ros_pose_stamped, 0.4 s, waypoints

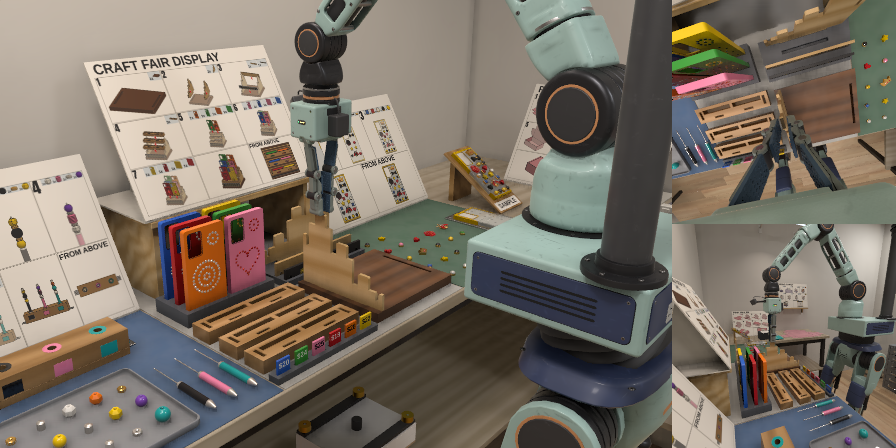R 504 1 186, 0 0 -100, 0 -100 0, 14. Base. Camera -320 854 575, 64 -69 -34, -73 -68 0
pose: {position: {x: 0.5036, y: 0.0011, z: 0.1856}, orientation: {x: -1.000, y: -0.001, z: -0.002, w: 0.001}}
gripper: {position: 0.0140}
base: {forward: 0.0000, left: 0.0000, turn_left: 0.000}

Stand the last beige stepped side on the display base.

pose: {position: {x: 0.5471, y: -0.0373, z: 0.2189}, orientation: {x: -0.997, y: 0.080, z: -0.003, w: 0.000}}
base: {forward: -0.0001, left: -0.0002, turn_left: 0.000}
